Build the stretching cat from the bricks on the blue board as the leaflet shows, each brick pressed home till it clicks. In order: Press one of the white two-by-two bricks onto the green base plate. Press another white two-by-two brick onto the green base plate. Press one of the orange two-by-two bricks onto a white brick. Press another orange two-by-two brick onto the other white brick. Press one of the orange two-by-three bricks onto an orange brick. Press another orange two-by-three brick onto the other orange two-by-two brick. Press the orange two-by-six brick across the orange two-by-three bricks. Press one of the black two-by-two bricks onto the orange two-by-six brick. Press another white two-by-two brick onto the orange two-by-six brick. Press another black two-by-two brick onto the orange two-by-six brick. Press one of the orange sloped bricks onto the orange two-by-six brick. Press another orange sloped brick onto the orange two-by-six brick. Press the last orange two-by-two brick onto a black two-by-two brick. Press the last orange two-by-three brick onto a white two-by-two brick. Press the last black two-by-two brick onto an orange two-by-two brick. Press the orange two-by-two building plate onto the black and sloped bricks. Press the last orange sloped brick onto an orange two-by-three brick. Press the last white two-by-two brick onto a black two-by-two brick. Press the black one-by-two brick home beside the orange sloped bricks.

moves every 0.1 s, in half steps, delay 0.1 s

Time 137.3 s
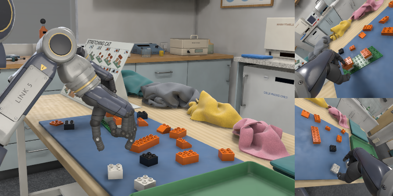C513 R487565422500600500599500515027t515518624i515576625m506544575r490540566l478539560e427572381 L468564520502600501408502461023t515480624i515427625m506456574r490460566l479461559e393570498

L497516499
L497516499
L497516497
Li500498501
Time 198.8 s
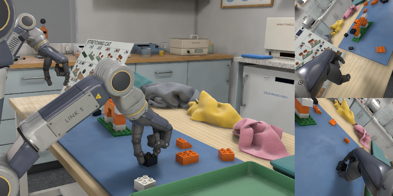C513 R506579440500600500575500566015t515525624i515567625m507544567r490540560l479539554e433573393 L422555557501600500400501500025t515481624i515425625m506456574r490460566l479461559e372562519

R501458497m500500497r500501497l500501498
R501442497
R501428497
R500414500m500501498r499501499l500501499e560480574
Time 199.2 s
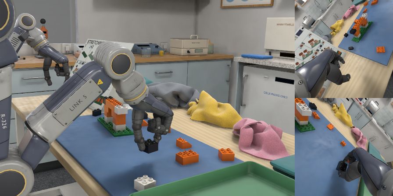C513 R506568440500600500575500566015t515525624i515567625m507544564r490541557l479541552e438572399 L422555557501600500400501500025t515481624i515425625m506456574r490460566l479461559e372562519

R492420517500502500500
R480444544500506500500
R472468565500508500500r500502499
R467484578500510500500
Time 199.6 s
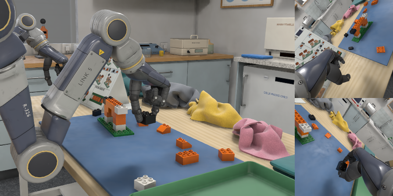C513 R505555445501600500576499564016t515525624i515567625m507545562r490542556l478541551e448568413 L422555557501600500400501500025t515481624i515425625m506456574r490460566l479461559e372562519

R466494581500512500500
R467500578500510500500
R468502576502510499500
R468500576502510499500
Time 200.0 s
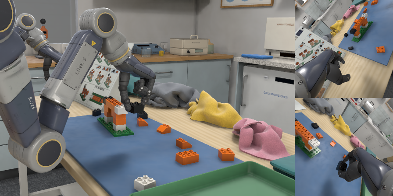C513 R497553465501600500582500557016t515525624i515567625m507545562r490543556l478541551e446566419 L422555557501600500400501500025t515481624i515425625m506456574r490460566l479461559e372562519

R468498580502510499500
R469498582500512500500
R469496582500512500500
R467496583502510499500
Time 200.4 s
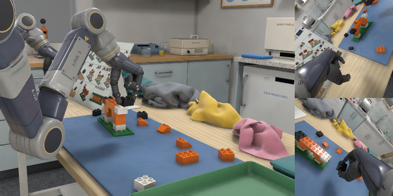C513 R489553483501600500587500550016t515525624i515567625m507545562r490543556l478541551e444563426 L422555557501600500400501500025t515481624i515425625m506456574r490460566l479461559e372562519

R467498578502510499500e482474543
R468498576502510499500
R472500570502510499500
R477500561500508500500
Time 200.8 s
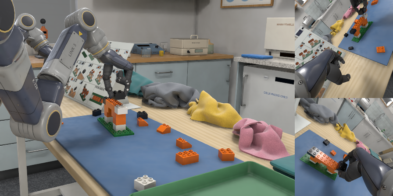C513 R482552502501600500590499543016t515525624i515567625m507545562r490543556l478541551e441557436 L422555557501600500400501500025t515481624i515425625m506456574r490460566l479461559e372562519

R484504547500506500500
R489510529
R491512515
R495508504
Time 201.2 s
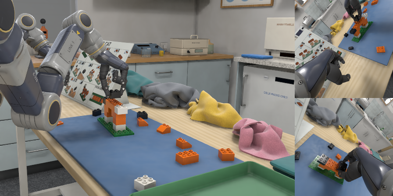C513 R479554511501600499592499539016t515525624i515567625m507545562r490543556l478541551e440552441 L422555557501600500400501500025t515481624i515425625m506456574r490460566l479461559e372562519

R499506498503500501500
R501506497
hold
hold
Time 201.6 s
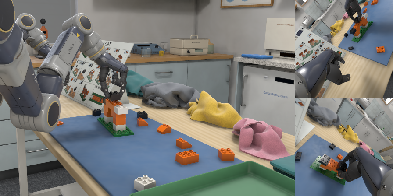C513 R479556512501600500592499539016t515525624i515567625m507545562r490543556l478541551e439553441 L422555557501600500400501500025t515481624i515425625m506456574r490460566l479461559e372562519

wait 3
Rt502509498i501492498
hold
hold
R501502497
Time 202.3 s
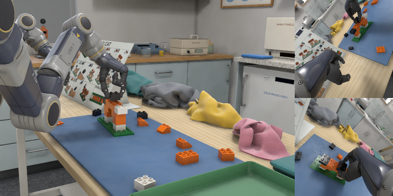C513 R479556512501600500592499539016t516525624i515567625m507545562r490543556l478541551e439553441 L422555557501600500400501500025t515481624i515425625m506456574r490460566l479461559e372562519

R502506499499502498500
hold
R499500498
R499502498
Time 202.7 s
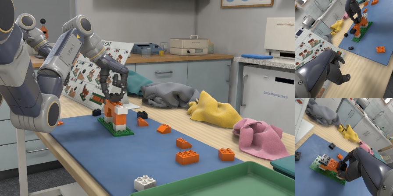C513 R479557512501600500592499538016t516525624i515567625m507545562r490543556l478541551e439553441 L422555557501600500400501500025t515481624i515425625m506456574r490460566l479461559e372562519

R499504498
R498504496
R498506496t499508498i501491498
hold
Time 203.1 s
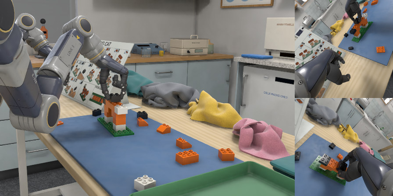C513 R479558512502600500592499538015t516526624i515567625m507545562r490543556l478541551e439553440 L422555557501600500400501500025t515481624i515425625m506456574r490460566l479461559e372562519

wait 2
R500500496
R498496496
R498496496
hold
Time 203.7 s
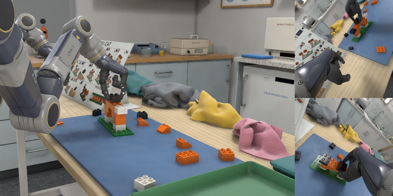C513 R479558512501600500592499538016t515525624i515567625m507545562r490543556l478541551e439553440 L422555557501600500400501500025t515481624i515425625m506456574r490460566l479461559e372562519

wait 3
R500500496
R500502496
hold
Rt500506499i501493499
Rt500502500i500498500
Rt500499500i500501500
Rt500498500i500502500
Rt500497500i500503500
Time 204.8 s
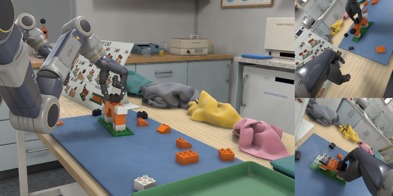C513 R479558512502600500592499538017t515524624i515568626m507545562r490543556l478541551e439553440 L422555557501600500400501500025t515481624i515425625m506456574r490460566l479461559e372562519

Rt500496500i500504500
R499498498t500498500i500504500m500499502r500499502l500499502
Rt500499500m500499507r500498504l500499503
Rt500499500m500498507r500497505
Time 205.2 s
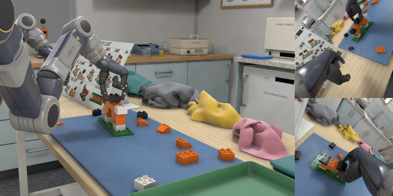C513 R479558512501600500592499538023t515521624i515573626m507545563r490543556l478541551e439554440 L422555557501600500400501500025t515481624i515425625m506456574r490460566l479461559e372562519

Rm500499507r500499506l501499505
Rm499500505
R499492498r500500504l500500503
R497484499l500500502
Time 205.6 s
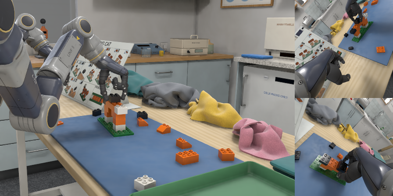C513 R479558512501600500592499538023t515520624i515574626m506543572r490541563l479540557e439554440 L422555557501600500400501500025t515481624i515425625m506456574r490460566l479461559e372562519

R497476499m500500501
R498470496r500500501
R491472491501500502500
R482478488l500500501
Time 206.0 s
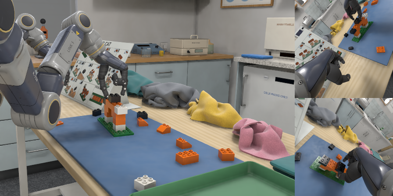C513 R479553512501600500592499538023t515520624i515574626m506543573r490540566l479540559e440551442 L422555557501600500400501500025t515481624i515425625m506456574r490460566l479461559e372562519

R477488488
R479496487501500502500
R484502488
R488500492
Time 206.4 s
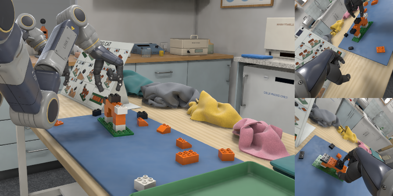C513 R475551510500600501592500538023t515520624i515574626m506543573r490540566l479539560e438552442 L422555557501600500400501500025t515481624i515425625m506456574r490460566l479461559e372562519

R493498494
hold
hold
hold
R499502498
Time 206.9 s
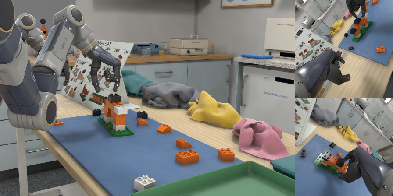C513 R473551509500600501592500538023t515520624i515574626m506543573r490540566l479540560e438552442 L422555557501600500400501500025t515481624i515425625m506456574r490460566l479461559e372562519

R497508499
R497512497
R497512497
R498512496
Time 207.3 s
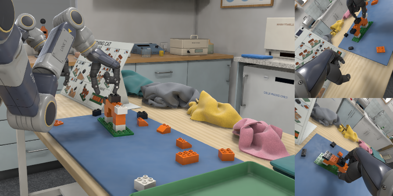C513 R473553509500600500592500538023t515520624i515574626m506543573r490540566l479540560e437553441 L422555557501600500400501500025t515481624i515425625m506456574r490460566l479461559e372562519

R499512498500498500500
R499514498
R500516496
R500516496
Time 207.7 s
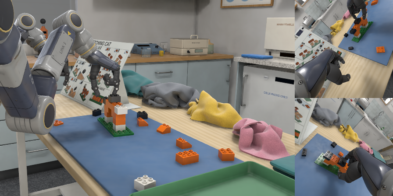C513 R473554509501600502592499539023t515520624i515574625m506543574r490540566l479540560e437554440 L422555557501600500400501500025t515481624i515425625m506456574r490460566l479461559e372562519

R500516496
R499518494
R499520494i501500500
hold
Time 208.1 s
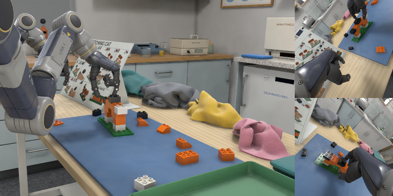C513 R473555509501600502592498539023t515520624i515573625m506543574r490540566l479540560e437554439 L422555557501600500400501500025t515481624i515425625m506456574r490460566l479461559e372562519

R498518496
hold
Ri500501501
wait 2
R499496498497500503500
R498490496i501501501
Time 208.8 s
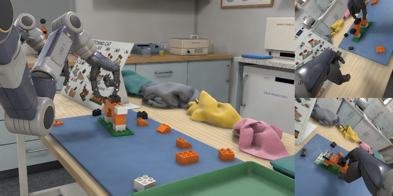C513 R473555509502600502592498539023t515520624i515573625m506543574r490540566l479540560e437555439 L422555557501600500400501500025t515481624i515425625m506456574r490460566l479461559e372562519

R504480498
R508470499499498503500i500499500
R513474501499492503500
R517486503500484500500
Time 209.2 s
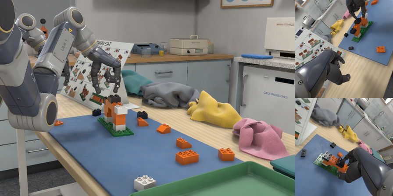C513 R474551509500600501592500539023t515520624i516574626m506543574r490540566l479540560e438552442 L422555557501600500400501500025t515481624i515425625m506456574r490460566l479461559e372562519

R517492503500474500500
R514494502500470500500
R512498503502468499500
R514498502502468499500
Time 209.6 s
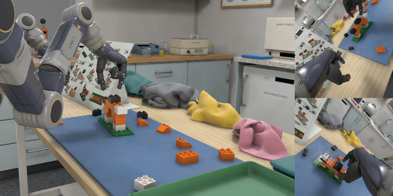C513 R477549511499600500584501555023t515520624i515574626m506543574r490540566l479540560e441552442 L422555557501600500400501500025t515481624i515425625m506456574r490460566l479461559e372562519

R516498502500468500500
R519498503500468500500
R520498506502468499500
R522500505500468500500t500499500i499500499
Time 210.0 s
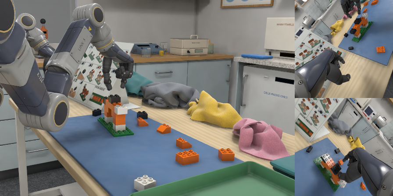C513 R481549512500600500567500574023t515520624i515574626m506543574r490540566l479540560e445552441 L422555557501600500400501500025t515481624i515425625m506456574r490460566l479461559e372562519

R522500505500468500500
R522498505503468501500i500501500
R522498505501468502500
R524500505500468500500
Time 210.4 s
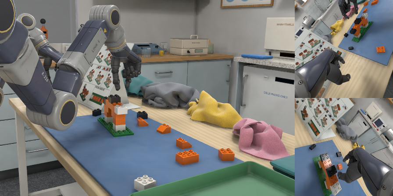C513 R486549514500600500547500588024t515519624i515574625m506543574r490540566l479540560e450551441 L422555557501600500400501500025t515481624i515425625m506456574r490460566l479461559e372562519

R523500507502468499500
R522500505502468499500
R521498504500468500500
R521500504500468500500t500499500
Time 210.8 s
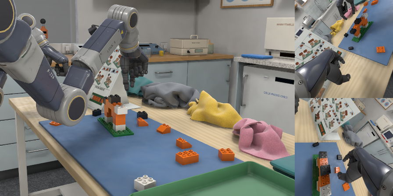C513 R492549516500600500523500597025t515519624i515575625m506543574r490540566l479540560e455547442 L422555557501600500400501500025t515481624i515425625m506456574r490460566l479461559e372562519

R520500504500468500500
R517500503500468500500
R516502502503468501500
R515506500503470501500
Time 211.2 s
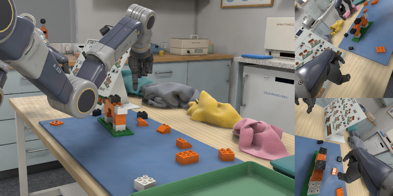C513 R496549517500600499501501600025t515519624i515575625m506543574r490540566l479540560e461543443 L422555557501600500400501500025t515481624i515425625m506456574r490460566l479461559e372562519

R516516502500474500500
R517528503500480500500
R512552501500488500500
R505570498
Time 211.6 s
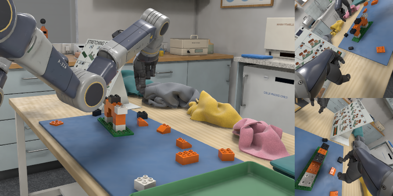C513 R500553518500600499478501597025t515518624i515575625m506543574r490540566l479540560e466539443 L422555557501600500400501500025t515481624i515425625m506456574r490460566l479461559e372562519

R501570497
R501558497
R499544498
R499532498
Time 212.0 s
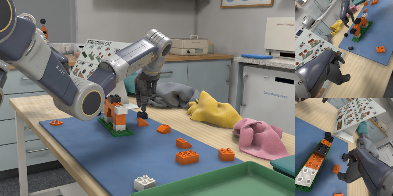C513 R501568518500600499476501597025t515518624i515575625m506543574r490540566l479540560e465544440 L422555557501600500400501500025t515481624i515425625m506456574r490460566l479461559e372562519

R499520498
R498510496
R498504496
hold
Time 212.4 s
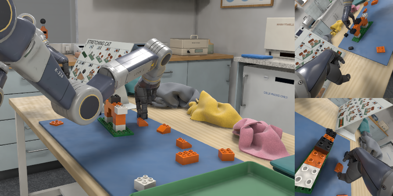C513 R501573519500600499476501597025t515518624i515575625m506543574r490540566l479540560e464546439 L422555557501600500400501500025t515481624i515425625m506456574r490460566l479461559e372562519

hold
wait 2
R501502497
R501508497
R501512497
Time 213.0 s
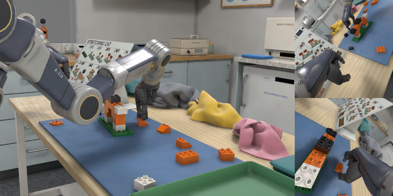C513 R501574519500600499476501597025t515518624i515575625m506543574r490540566l479540560e464546439 L422555557501600500400501500025t515481624i515425625m506456574r490460566l479461559e372562519

R501516497
R503516497502500499500
R504512498
R502508499
